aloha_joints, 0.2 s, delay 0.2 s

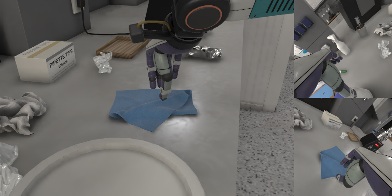R joints 26 92 -29 109 51 -74 80, 450 -554 86, 3 -4 -100, 58 -81 4, 30, tips 15 25 122, 21 70 123, 4 70 123, -13 71 120, -28 72 108. L joints 96 8 -74 88 56 -98 72, 566 -94 227, 0 0 -100, -100 0 0, 93, tips 15 10 122, 21 -103 119, 4 -105 123, -13 -106 119, -28 -102 98. Torso joints 404. Camera 320 -94 326, 28 -83 -48, -95 -31 -2
[1.682, 0.140, -1.289, 1.532, 0.972, -1.705, 1.265, 1.00, 0.015, 0.010, 0.122, 0.021, -0.103, 0.119, 0.004, -0.105, 0.123, -0.013, -0.106, 0.119, -0.028, -0.102, 0.098, 0.456, 1.605, -0.502, 1.903, 0.884, -1.295, 1.404, 0.33, 0.015, 0.025, 0.122, 0.021, 0.070, 0.123, 0.004, 0.070, 0.123, -0.013, 0.071, 0.120, -0.028, 0.072, 0.108, 0.404]

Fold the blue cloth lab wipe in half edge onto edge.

[1.682, 0.141, -1.288, 1.535, 0.972, -1.707, 1.266, 1.00, 0.015, 0.010, 0.122, 0.021, -0.103, 0.119, 0.004, -0.105, 0.123, -0.013, -0.106, 0.119, -0.028, -0.102, 0.098, 0.453, 1.429, -0.508, 1.860, 0.729, -1.401, 1.469, 0.33, 0.015, 0.025, 0.122, 0.021, 0.070, 0.123, 0.004, 0.071, 0.123, -0.012, 0.071, 0.119, -0.027, 0.072, 0.108, 0.404]
